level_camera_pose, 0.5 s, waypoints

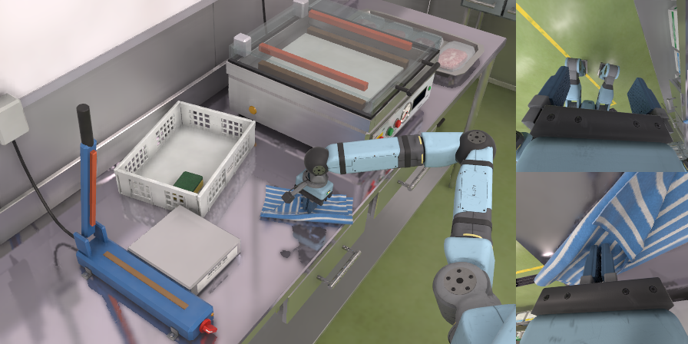R 161 1201 1215, -5 100 4, -77 -7 63, 4. L -30 1041 435, 0 100 0, -15 0 99, 94. Camera 2071, 1 66 75, 100 -1 0
R540800554495600504423493563004 L493760359500600500485500599094

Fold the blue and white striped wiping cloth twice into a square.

R540801554495600504423493563007
